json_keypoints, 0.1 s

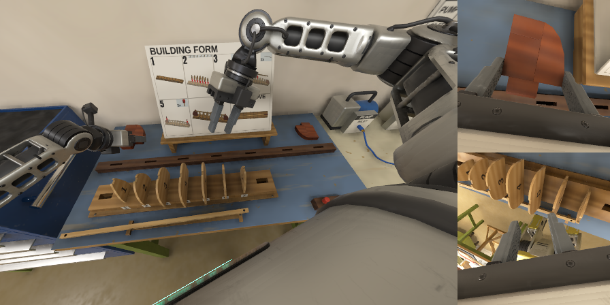R 388 -140 231, -14 45 -88, 0 -89 -46, 40. L 603 128 100, 60 -29 -75, -41 -91 3, 81. Base. Head -25 52. Camera 108 -32 504, 56 -26 -78, -43 -91 0
{"right": {"points": [405.1, -194.8, 336.8, 388.3, -113.7, 244.9, 388.4, -166.7, 217.5]}, "left": {"points": [531.7, 163.6, 189.5, 582.6, 82.2, 101.4, 624.2, 174.4, 98.5]}, "base": [0.0, 0.0, 0.000], "head": [-0.439, 0.899]}

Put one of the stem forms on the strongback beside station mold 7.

{"right": {"points": [429.1, -169.7, 345.7, 396.0, -74.0, 274.8, 403.2, -118.8, 236.1]}, "left": {"points": [484.5, 191.6, 201.7, 525.2, 96.1, 126.2, 582.6, 167.0, 122.6]}, "base": [-0.2, 0.0, 0.000]}
